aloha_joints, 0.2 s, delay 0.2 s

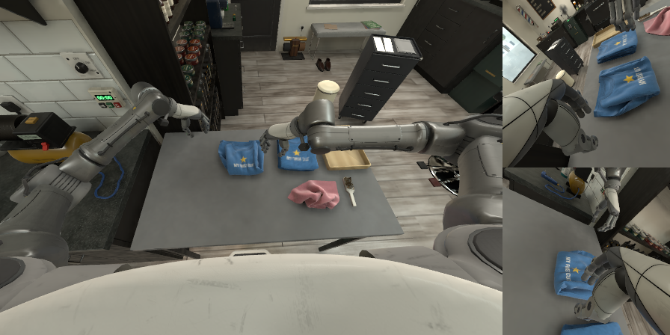R joints 54 61 -74 129 51 -47 27, 529 -111 157, 0 0 -100, 50 87 0, 43, tips 14 21 134, 25 80 135, 7 81 135, -12 81 131. L joints 39 46 -36 102 70 -68 -15, 660 199 148, 0 0 -100, -50 87 0, 43, tips 14 -21 134, 24 -80 135, 6 -80 135, -11 -81 132. Torso joints 816. Base. Camera 126 -4 681, 54 -3 -84, -5 -100 0
[0.687, 0.804, -0.621, 1.784, 1.225, -1.180, -0.260, 0.41, 0.014, -0.021, 0.134, 0.024, -0.080, 0.135, 0.006, -0.080, 0.135, -0.011, -0.081, 0.132, 0.949, 1.068, -1.284, 2.254, 0.892, -0.816, 0.474, 0.42, 0.014, 0.021, 0.134, 0.025, 0.080, 0.135, 0.007, 0.081, 0.135, -0.012, 0.081, 0.131, 0.816, 0.000, 0.000, 0.000]

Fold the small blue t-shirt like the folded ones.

[0.705, 0.786, -0.638, 1.772, 1.224, -1.188, -0.272, 0.37, 0.014, -0.027, 0.133, 0.024, -0.078, 0.135, 0.006, -0.079, 0.135, -0.011, -0.080, 0.132, 0.995, 1.041, -1.299, 2.197, 0.966, -0.801, 0.403, 0.37, 0.014, 0.025, 0.134, 0.025, 0.078, 0.135, 0.007, 0.080, 0.135, -0.012, 0.078, 0.131, 0.816, 0.000, 0.000, 0.000]
